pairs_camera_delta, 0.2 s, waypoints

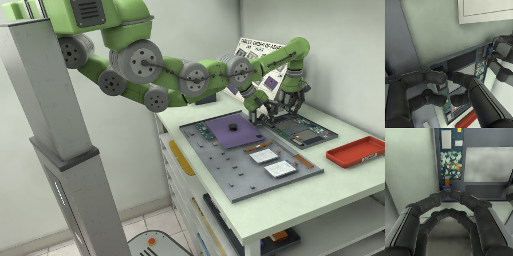R 413 -81 1181, 10 84 53, -92 28 -27, 2, tips 19 -9 147, 18 8 147, -18 5 145, -18 -5 145. L 316 -29 1136, 63 70 34, 76 -64 -11, 0, tips 0 0 147, 18 -11 108, -18 -11 108, -18 11 109. Base. Camera 540, -12 -89 -45

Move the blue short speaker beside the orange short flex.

R: position x=+2 y=+1 z=+1 rotation rx=+0.0 ry=+0.0 rz=+0.1 grip=-2 thumb thumb_x=+0 thumb_y=+18 thumb_z=-10 index index_x=+0 index_y=-24 index_z=-14 middle middle_x=+0 middle_y=-22 middle_z=-13 ring ring_x=+0 ring_y=+21 ring_z=-12 | L: position x=-1 y=+16 z=+8 rotation rx=-0.2 ry=-0.8 rz=+1.4 thumb thumb_x=+3 thumb_y=-6 thumb_z=-1 index index_x=+0 index_y=+0 index_z=+0 middle middle_x=+0 middle_y=+0 middle_z=+0 ring ring_x=+0 ring_y=+0 ring_z=+0 | base forward=+0 left=+0 turn_left=+0.0
